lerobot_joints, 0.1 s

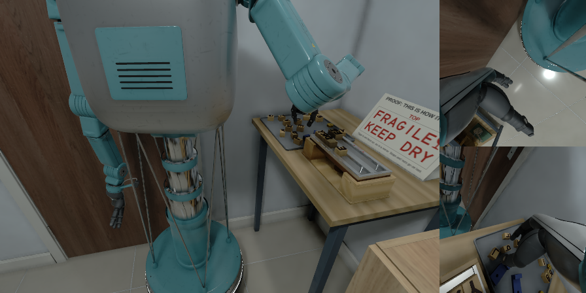R joints -46 19 50 116 82 -81 -78, 133 -434 903, 0 0 -100, 71 70 0, 25, tips 15 19 125, 15 74 126, 6 43 74. L joints -10 5 -9 24 -6 -31 28, -74 279 542, -82 -3 -57, -54 -29 79, 96, tips 15 12 123, 21 -106 124, 4 -106 125. Torso joints 418. Base. Camera -648 -204 1268, 85 8 -52, 8 -100 -3
{"right_j1.pos": -46.0, "right_j2.pos": 19.1, "right_j3.pos": 50.2, "right_j4.pos": 116.2, "right_j5.pos": 82.0, "right_j6.pos": -80.8, "right_j7.pos": -78.4, "right_grip.pos": 26, "right_thumb_x.pos": 14.8, "right_thumb_y.pos": 19.0, "right_thumb_z.pos": 124.5, "right_index_x.pos": 15.2, "right_index_y.pos": 74.4, "right_index_z.pos": 125.7, "right_middle_x.pos": 6.4, "right_middle_y.pos": 43.4, "right_middle_z.pos": 74.3, "left_j1.pos": -9.6, "left_j2.pos": 4.5, "left_j3.pos": -8.6, "left_j4.pos": 24.0, "left_j5.pos": -6.3, "left_j6.pos": -31.4, "left_j7.pos": 28.1, "left_grip.pos": 100, "left_thumb_x.pos": 15.2, "left_thumb_y.pos": 12.0, "left_thumb_z.pos": 123.1, "left_index_x.pos": 21.2, "left_index_y.pos": -105.7, "left_index_z.pos": 124.2, "left_middle_x.pos": 4.1, "left_middle_y.pos": -106.2, "left_middle_z.pos": 125.3, "t1.pos": 417.7, "forward.pos": 0.0, "left.pos": 0.0, "turn_left.pos": 0.0}

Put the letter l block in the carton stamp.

{"right_j1.pos": -43.6, "right_j2.pos": 17.8, "right_j3.pos": 46.3, "right_j4.pos": 111.0, "right_j5.pos": 79.1, "right_j6.pos": -77.4, "right_j7.pos": -82.0, "right_grip.pos": 26, "right_thumb_x.pos": 14.7, "right_thumb_y.pos": 19.1, "right_thumb_z.pos": 124.5, "right_index_x.pos": 15.2, "right_index_y.pos": 74.2, "right_index_z.pos": 125.7, "right_middle_x.pos": 6.3, "right_middle_y.pos": 43.5, "right_middle_z.pos": 74.5, "left_j1.pos": -9.6, "left_j2.pos": 4.5, "left_j3.pos": -8.6, "left_j4.pos": 24.0, "left_j5.pos": -6.3, "left_j6.pos": -31.4, "left_j7.pos": 28.1, "left_grip.pos": 100, "left_thumb_x.pos": 15.2, "left_thumb_y.pos": 12.0, "left_thumb_z.pos": 123.1, "left_index_x.pos": 21.2, "left_index_y.pos": -105.6, "left_index_z.pos": 124.2, "left_middle_x.pos": 4.1, "left_middle_y.pos": -106.2, "left_middle_z.pos": 125.3, "t1.pos": 417.7, "forward.pos": 0.0, "left.pos": 0.0, "turn_left.pos": 0.0}
